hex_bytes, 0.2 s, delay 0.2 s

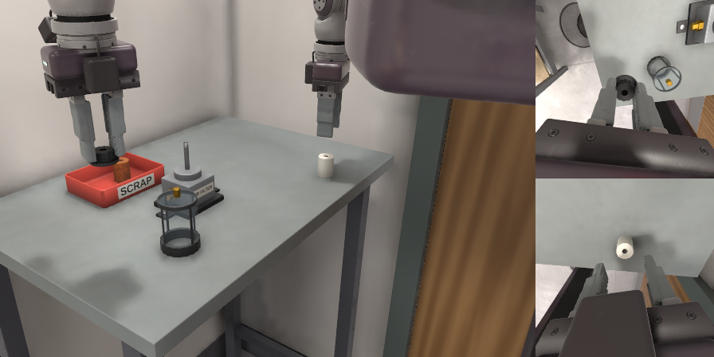R 117 287 868, 0 100 -1, 32 1 95, 52. L -201 217 562, 0 100 0, 81 0 58, 25. Base. Camera 389, 0 42 91, 100 -1 0

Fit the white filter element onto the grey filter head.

7F97FE81980080080072B7FB8027FD800800800FFF800800800
